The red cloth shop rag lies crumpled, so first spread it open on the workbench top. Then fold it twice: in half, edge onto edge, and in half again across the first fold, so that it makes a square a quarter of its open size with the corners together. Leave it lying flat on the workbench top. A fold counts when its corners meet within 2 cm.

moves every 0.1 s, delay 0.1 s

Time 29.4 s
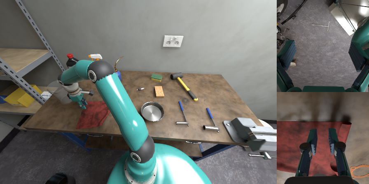C547 R407643351500600499490501600022e468555325 L412600181500600500576500565096e480536157

R500503512
R500497515
R500494516
R500495516
R500498516
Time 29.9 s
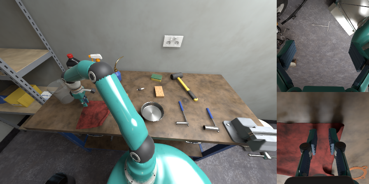C547 R407643358500600499490501600022e467557327 L412600181500600500576500565096e480536157

R500502516
R501505514
R500503508
hold
hold
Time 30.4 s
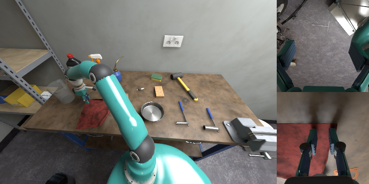C547 R407644364500600499490501600022e465561330 L412600181500600500576500565096e480536157

hold
R501499500
hold
hold
hold
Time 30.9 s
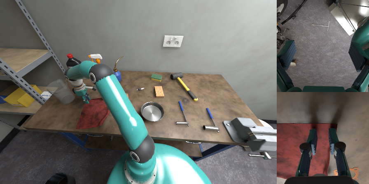C547 R407644364500600499490501600022e465561330 L412600181500600500576500565096e480536157

hold
hold
hold
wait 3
R501499509501499500500
R501498518
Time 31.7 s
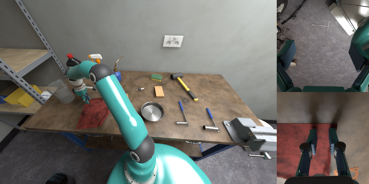C547 R407644365500600499490500599022e465561330 L412600181500600500576500565096e480536157

R500494519
R500488515
R500482504
R501479493
R501480483
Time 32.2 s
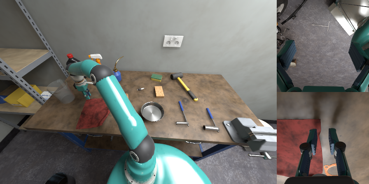C547 R407639371500600500489500599022e465562331 L412600181500600500576500565096e480536157

R502483477
R505489474
R507494473500501500500
R509498474
R510499474500501500500
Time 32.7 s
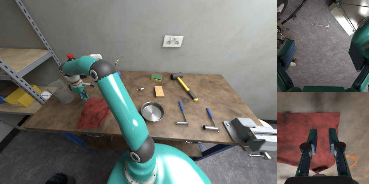C547 R409633358499600501490499600022e471553325 L412600181500600500576500565096e480536157

R510499473499502500500
R510498473
R509498475
R508499479500501500500
R505499488
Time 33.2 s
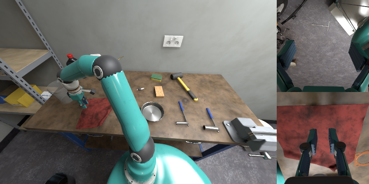C547 R414633344499600500492500600022e477547320 L412600181500600500576500565096e480536157

hold
hold
hold
hold
R501506499500500499540
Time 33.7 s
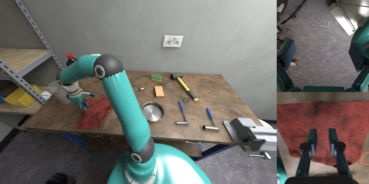C547 R415633342499600500493500600022e478546319 L412600181500600500576500565096e480536157

R501514499500500499540
R501517499499500500540
R501516499499501500540
R501516499500501500535
R501516499
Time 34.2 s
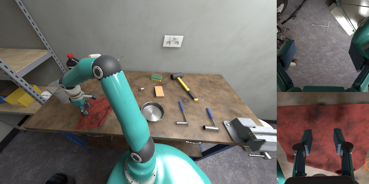C547 R415641342500600499494501600055e475549321 L412600181500600500576500565096e480536157

R501514499
R501511500
hold
hold
R500500500
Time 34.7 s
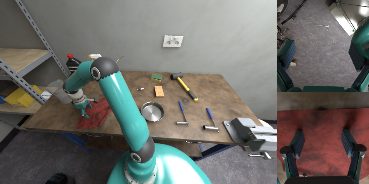C547 R415647341500600500494500600070e473550322 L412600181500600500576500565096e480536157

hold
hold
R500501500500506500500
R500501500500513500500 L500499500
R501502500500517500500
R500502500500518500500
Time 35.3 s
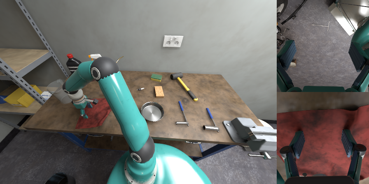C547 R415647341500600500510500600070e473550322 L412600181500600500576500565096e480536157

R500502500500519500500
R500502500500519500500
R500501500500519500500
R500501499500519500500
R500501499500519500500
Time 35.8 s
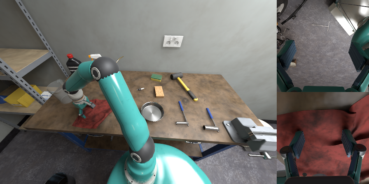C547 R415647341500600500543500590070e473550322 L412600181500600500576500565096e480536157

R500501498500519499500
R500501498500519499500
R500502498500519500500
R500501497500519500500
R500501497500519500500
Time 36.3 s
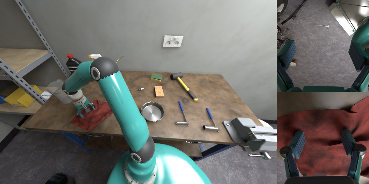C547 R415647340500600500572500570070e473550322 L412600181500600500576500565096e480536157

R500502496500519500500
R500501495500519500500
R499501494500519500500
R499501493500519500500
R499502491499518500500
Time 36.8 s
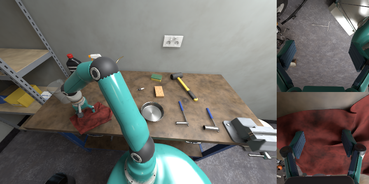C547 R415647338500600501591500541070e473549321 L412600181500600500576500565096e480536157

R499501490499518500500
R499501488500519500500
R499502485500518500500
R498502479500514500500
R497501473499511500500
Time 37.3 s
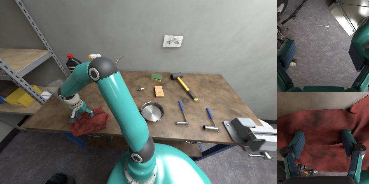C547 R414647330500600501599500510070e472548319 L412600181500600500576500565096e480536157

R497501470499510500500
R497501471500509500500
R498501474500508500500
R498501479499507500500
R499501488
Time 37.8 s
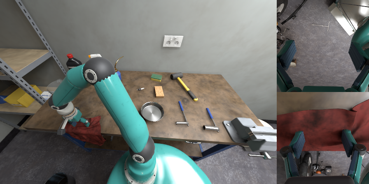C547 R412647317500600500600500494070e471547315 L412600181500600500576500565096e480536157

hold
hold
hold
hold
hold
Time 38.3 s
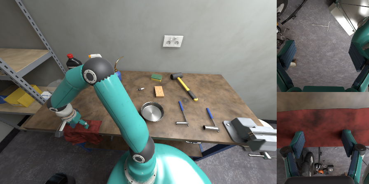C547 R412647316500600500600500493070e471547314 L412600181500600500576500565096e480536157

hold
hold
hold
hold
R501502505
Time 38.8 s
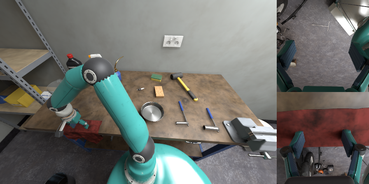C547 R412647316500600500600500493070e471547314 L412600181500600500576500565096e480536157

R503502515
R504502524
R505502530
R506502532500501500500
R508502532
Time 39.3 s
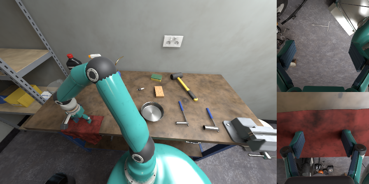C547 R414647328500600499600500493070e473548318 L412600181500600500576500565096e480536157

R510502532
R511502532
R512501531
R513501530500501499500
R514502530
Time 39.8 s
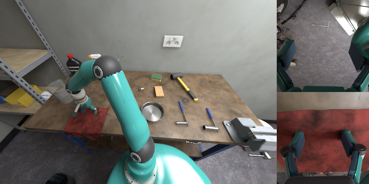C547 R420647344500600499600500492070e476549323 L412600181500600500576500565096e480536157

R514502530
R514501529
R513502529
R511502525
R510502520
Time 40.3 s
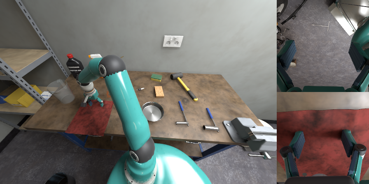C547 R426647359500600499600500491070e479551327 L412600181500600500576500565096e480536157

R507502514501501500500
hold
hold
hold
R495502501
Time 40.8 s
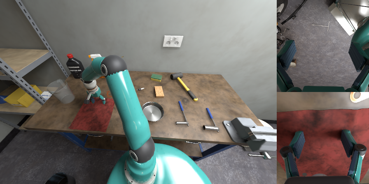C547 R428647363500600500600500490070e479551328 L412600181500600500576500565096e480536157

R488502502500500499500
R482502503
R481503502
R486502501
hold
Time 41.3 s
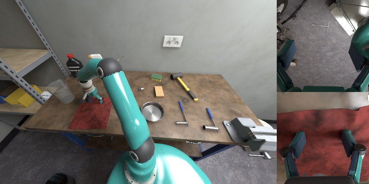C547 R421647363501600500600499490070e474555330 L412600181500600500576500565096e480536157

hold
R500497500500500500504
R501487500
R503476501500498501500
R512475503500490501500
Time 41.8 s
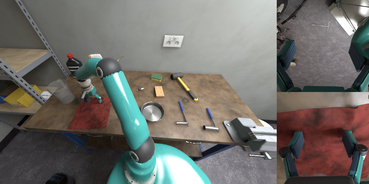C547 R421642363501600500600499492075e476553328 L412600181500600500576500565096e480536157

R522480505500482500500
R529488507499477500500
R532493508499475500500
R534495508500474500500
R533495508500474500500
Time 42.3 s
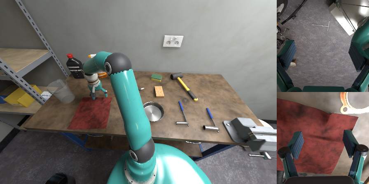C547 R436636367500600500594500534075e486547325 L412600181500600500576500565096e480536157

R530495507500477500500
R525496506500480500500
R520497505500484500500
R516497504500488500500
R509498502500493500500
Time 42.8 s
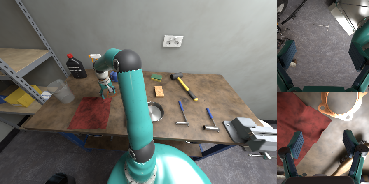C547 R449634370499600500577501564075e493544323 L412600181500600500576500565096e480536157

hold
hold
hold
hold
R501499491500492500460
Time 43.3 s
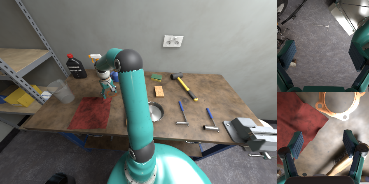C547 R450634370499600500576501565075e494544323 L412600181500600500576500565096e480536157

R501498481500483500460
R501498473500478500460
R501498469500475500500
R501499467500473500464
R501498467500472500500
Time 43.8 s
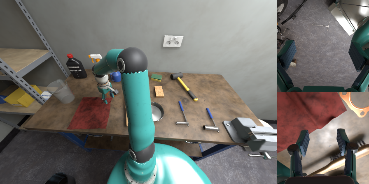C547 R450634356500600500542500591039e498540316 L412600181500600500576500565096e480536157

R500498467500472500500
R500498467499473500500
R501499467499473500500
R501499468500473500500
R501498468500473500500
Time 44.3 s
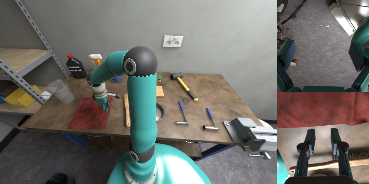C547 R450634338500600501490499600030e504537310 L412600181500600500576500565096e480536157

R501498467499472499500
R501498467499473499500
R500499469499474500500
R500499472499476501500
R500498476500479500500
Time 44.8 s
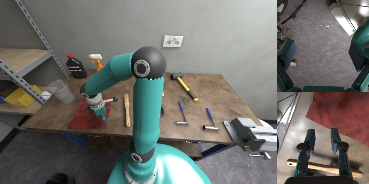C547 R450634321500600500443500582030e509536307 L412600181500600500576500565096e480536157

R501498480500483500500
R501499484499488500500
R500499492499493500500
hold
R500499500
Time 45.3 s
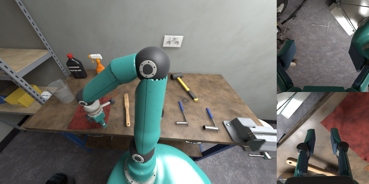C547 R450633314500600500428500569030e510536307 L412600181500600500576500565096e480536157

hold
R500501500
R500510500
R500519500
R500521501500501501500
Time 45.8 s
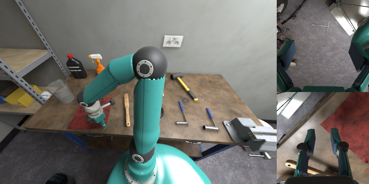C547 R450638314501600500428500570030e507536308 L412600181500600500576500565096e480536157

R500520501
R501516501
R501511500
R500505500500500500500
hold
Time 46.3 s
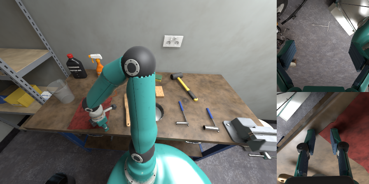C547 R450645314500600500429500570030e501537310 L412600181500600500576500565096e480536157

hold
hold
R502501498499500499470
R503502497
R503502497
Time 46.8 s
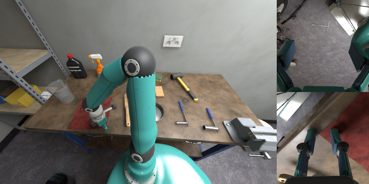C547 R450645314499600500429499570029e502537310 L412600181500600500576500565096e480536157

R504502497
hold
R502502498
hold
hold
